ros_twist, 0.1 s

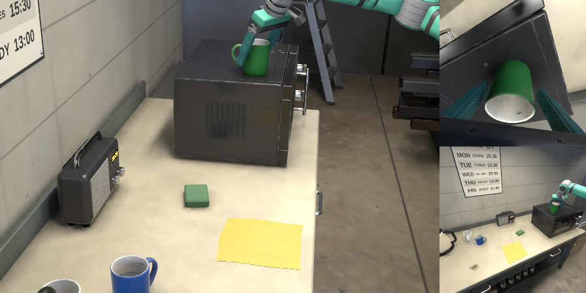R 812 -275 318, 36 -26 -90, 57 82 -1, 102. Camera 633 1538 852, 14 -90 -42, -99 -16 2

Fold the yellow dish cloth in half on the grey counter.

twist: {linear: {x: -0.001, y: -0.003, z: 0.108}, angular: {x: 0.00, y: 0.00, z: 0.00}}
gripper: {position: 0.102}
